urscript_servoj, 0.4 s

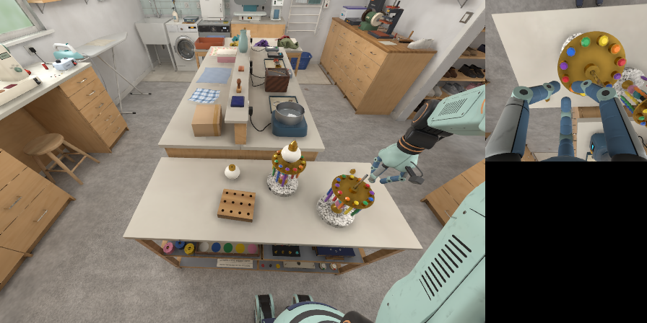R joints 34 19 98 6 56 -91, 406 -270 251, 2 -1 -100, 58 82 0, 23, tips 0 -19 147, 16 10 147, -17 10 147. Torso joints 274. Base. Camera 51 210 742, 66 0 -75, 0 -100 0
servoj([0.5892, 0.3305, 1.7061, 0.0969, 0.9739, -1.5951])
rq_move(214)
set_thumb([0.000, -0.019, 0.147])
set_index([0.016, 0.010, 0.147])
set_middle([-0.017, 0.010, 0.147])
set_torso([0.274])
set_base([0.000, 0.000, 0.0000])

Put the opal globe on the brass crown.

servoj([0.5920, 0.3150, 1.6966, 0.0957, 1.0030, -1.5950])
rq_move(213)
set_middle([-0.017, 0.010, 0.146])
